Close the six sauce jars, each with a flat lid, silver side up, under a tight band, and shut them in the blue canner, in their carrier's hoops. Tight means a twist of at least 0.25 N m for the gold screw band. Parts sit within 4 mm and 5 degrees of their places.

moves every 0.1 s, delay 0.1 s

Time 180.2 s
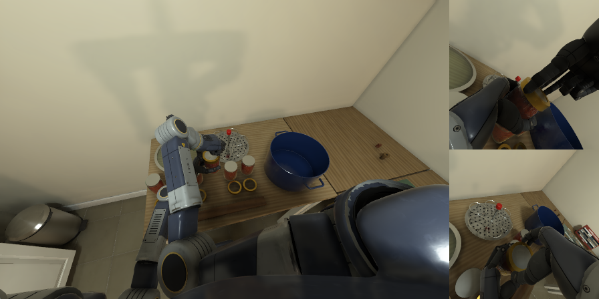C552 R486624345500600500582500557071t516504624i524590626m506591625r490543556l478542551e483594255 L492639346597507523523500403050t515485624i521420625m504421625r487418622l472411609e447633231

Rt499493500i500505500m501504500r500498506l501498506
Rt499499500i500499500l500499503
Rt499501500
Rr500500502l501499503 Lt501478497l500502500
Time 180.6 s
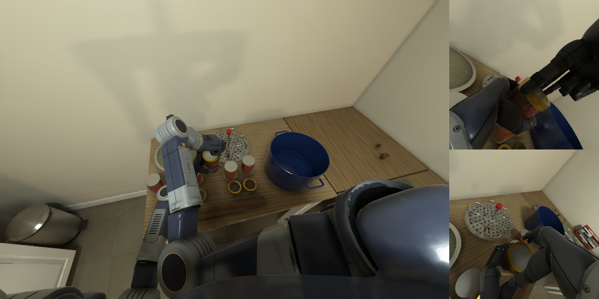C552 R486624345500600500582500557089t516494624i524599626m506598626r490540562l478540556e483594255 L492638346597507523523500403050t515485624i521420625m504421625r487418622l472411609e447633231

R501498499r500500502
R501493499r500500502
R503487498r500500502l500500501
R513482495500495500500l500501501
R525482490500489500500e504507489
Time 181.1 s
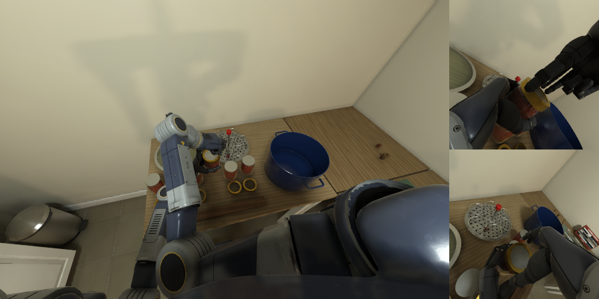C552 R487621345500600500583500556088t515495624i524598626m507598626r490540565l479539559e482592256 L492638346597507523523500403050t515486624i521420625m504421625r487418622l472412609e447633231

R539492485500480500500
R549502481500473500500
R554508481500470500500
R554510482500469500500e522526488
